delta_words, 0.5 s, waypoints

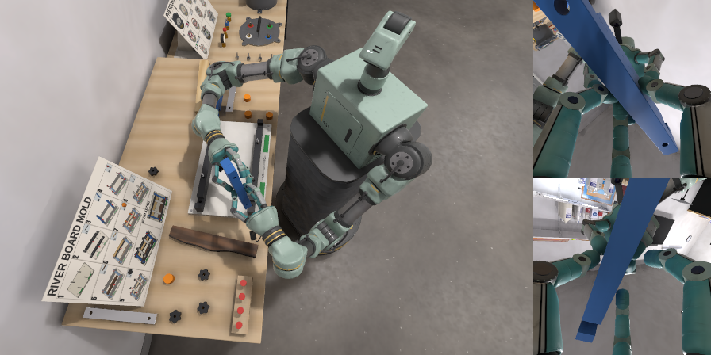R -88 716 334, 50 0 -86, 84 -22 49, 55, tips 0 -36 146, 31 18 147, -31 18 146. L -77 731 314, -53 0 85, -85 5 -53, 15, tips 0 28 146, 6 -7 143, -7 -7 143. Base. Camera 1002, -1 90 43, 100 1 0

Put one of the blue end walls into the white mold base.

R left 6 away 11 tipaway 0 open 1i500500500m500500500 L up 1 tipaway 0 close 1t500465479i486527481m509523486 B500500501
